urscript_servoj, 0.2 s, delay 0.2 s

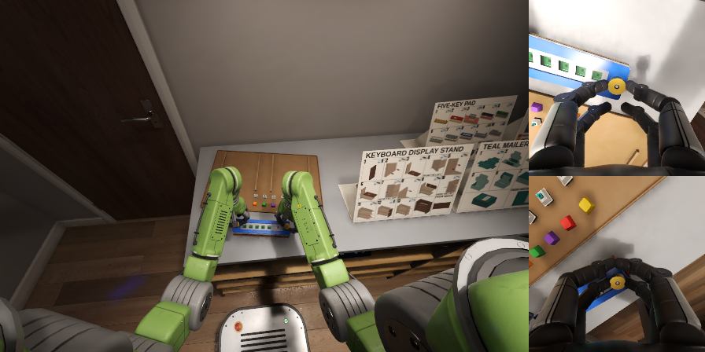R joints -10 -28 64 70 131 133 -85, 429 -134 52, 0 0 -100, -69 -72 0, 0, tips 18 -7 143, 18 4 141, -18 18 146, -18 -16 146. L joints -18 -4 34 81 122 145 58, 463 72 53, 0 0 -100, -13 99 0, 21, tips 19 18 146, 18 -19 146, -18 -15 146, -18 14 146. Torso joints 735. Base. Head -6 52. Camera 107 -7 775, 61 -6 -79, -10 -100 0
servoj([-0.1811, -0.4839, 1.1108, 1.2138, 2.2810, 2.3295, -1.4837]) # right
rq_move(255) # right
set_thumb([0.018, -0.007, 0.143]) # right
set_index([0.018, 0.004, 0.141]) # right
set_middle([-0.018, 0.018, 0.146]) # right
set_ring([-0.018, -0.016, 0.146]) # right
servoj([-0.3194, -0.0661, 0.5958, 1.4149, 2.1266, 2.5382, 1.0058]) # left
rq_move(213) # left
set_thumb([0.019, 0.018, 0.146]) # left
set_index([0.018, -0.019, 0.146]) # left
set_middle([-0.018, -0.015, 0.146]) # left
set_ring([-0.018, 0.014, 0.146]) # left
set_torso([0.735])
set_base([0.000, 0.000, 0.0000])
set_head([-0.0964, 0.9086])

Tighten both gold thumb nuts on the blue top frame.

servoj([-0.1704, -0.4677, 0.9783, 1.3819, 2.2182, 2.4214, -0.6786]) # right
set_thumb([0.018, 0.000, 0.139]) # right
set_index([0.018, -0.007, 0.136]) # right
set_middle([-0.018, -0.008, 0.135]) # right
set_ring([-0.018, 0.010, 0.134]) # right
servoj([-0.3588, -0.1327, 0.7247, 1.3236, 2.1818, 2.4621, 0.2246]) # left
rq_move(251) # left
set_thumb([0.019, -0.009, 0.133]) # left
set_index([0.018, 0.019, 0.125]) # left
set_middle([-0.018, 0.016, 0.129]) # left
set_ring([-0.018, -0.017, 0.129]) # left
set_base([0.000, 0.000, -0.0002])
set_head([-0.0974, 0.9084])
